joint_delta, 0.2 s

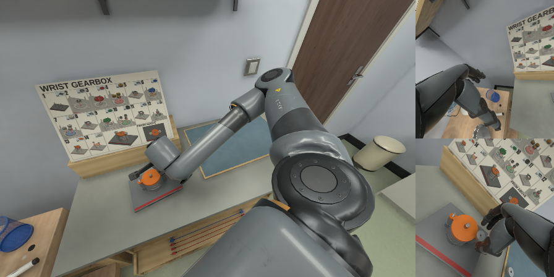R joints 78 68 -99 137 33 -72 106, 486 -100 109, 0 -1 -100, 100 -7 0, 42, tips 17 17 123, 26 76 124, 6 76 125, -13 40 66. L joints 90 87 -48 111 -96 103 -115, 480 218 432, 0 0 -100, -92 -39 0, 96, tips 17 13 122, 29 -106 123, 6 -107 125, -18 -107 121. Torso joints 721. Base. Head -38 45. Camera 114 -51 599, 55 -44 -71, -62 -78 0

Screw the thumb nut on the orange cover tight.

R495576486499484704279501t500500501i500501501m500500500r500500500 L500499500500500501500500 B500500500
